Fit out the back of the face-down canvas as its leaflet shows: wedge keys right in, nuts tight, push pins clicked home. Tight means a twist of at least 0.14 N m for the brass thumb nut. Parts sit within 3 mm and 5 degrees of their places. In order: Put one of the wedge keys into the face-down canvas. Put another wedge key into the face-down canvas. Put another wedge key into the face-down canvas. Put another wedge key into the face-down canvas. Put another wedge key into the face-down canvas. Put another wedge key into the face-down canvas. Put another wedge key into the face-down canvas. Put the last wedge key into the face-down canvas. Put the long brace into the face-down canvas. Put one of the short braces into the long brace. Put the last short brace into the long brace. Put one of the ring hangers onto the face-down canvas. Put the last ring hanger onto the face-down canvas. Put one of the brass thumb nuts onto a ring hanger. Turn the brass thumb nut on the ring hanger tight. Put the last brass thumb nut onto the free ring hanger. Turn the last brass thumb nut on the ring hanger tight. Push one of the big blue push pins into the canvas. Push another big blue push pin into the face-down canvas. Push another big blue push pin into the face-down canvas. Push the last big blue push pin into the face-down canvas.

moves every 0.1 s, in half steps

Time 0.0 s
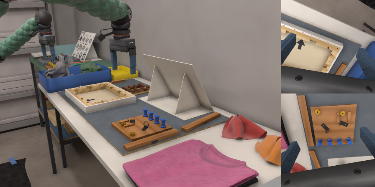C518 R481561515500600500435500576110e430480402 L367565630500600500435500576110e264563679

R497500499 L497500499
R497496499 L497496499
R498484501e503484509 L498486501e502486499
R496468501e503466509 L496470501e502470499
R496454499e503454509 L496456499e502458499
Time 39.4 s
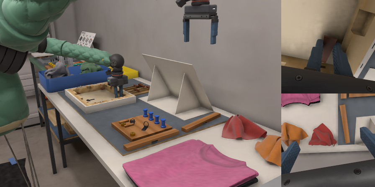C518 R553534503500600500435500576110e500452390 L462628631500600500585501553020e340547664

L510502480
L513502476
L512502474
L510502475e542502491
L510500480
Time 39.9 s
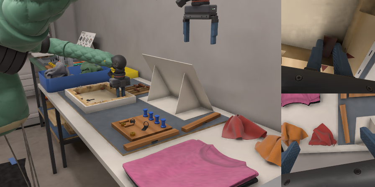C518 R553534504500600500435500576110e500452390 L465628625500600500585500553020e345547663

L507500485
hold
hold
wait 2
L497500499500500500515
L497500499500500500506
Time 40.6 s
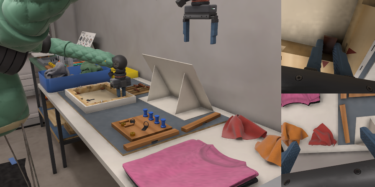C518 R553534504500600500435500576110e500452390 L466628624499600500585500553019e347547663

hold
hold
hold
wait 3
L498472501
L496444508500500500507
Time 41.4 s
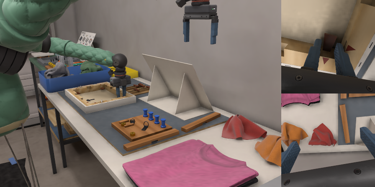C518 R553534504500600500435500576110e500452390 L466626623499600500585501553025e347546663

L493440541
L489458576500502500500
L500478602
L519492608499502498500
L542500600499504498500e550496491
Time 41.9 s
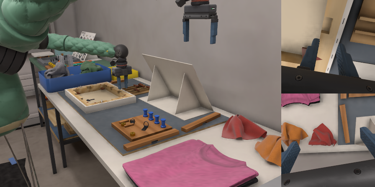C518 R552534504500600500435500576110e500452390 L468616646500600499586501551032e342542665

L560502597
L570504588502502499500
L568508582502502499500
L552512562502502499500
L531516540
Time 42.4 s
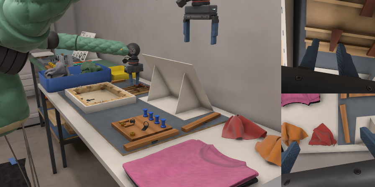C518 R553534504500600500435500576110e500452390 L485618666499600499587501550032e357542661

L516512520
hold
hold
hold
L498502501
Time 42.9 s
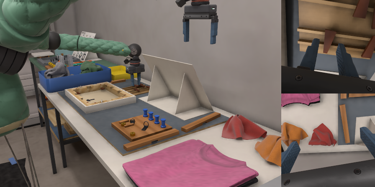C518 R552534503500600500435500576110e500452390 L486619668500600500587500550032e359542661

hold
hold
L498502501
hold
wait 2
L496514499
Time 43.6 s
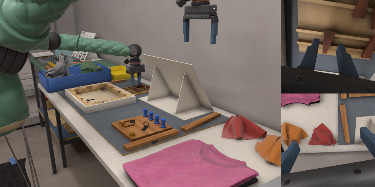C518 R553534504500600500435500576110e500452390 L486619668500600500587500550032e359543660

L496526501
L496532501
L498530501
L498524501
L496512501
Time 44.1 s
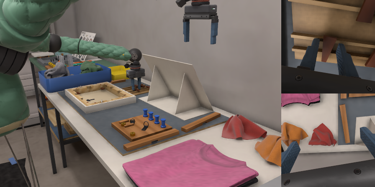C518 R553534504500600500435500576110e500452390 L486626668500600500587500550032e360546660

L496504499
L497502499500498500468
hold
L498500501
hold
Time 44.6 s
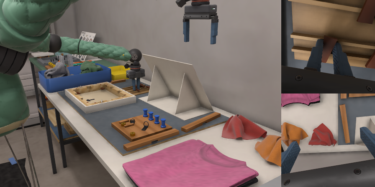C518 R553534504500600500435500576110e500452390 L486627668500600500586500550019e360546660

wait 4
L496500499
hold
hold
hold
L497492499
L494482496499504498500
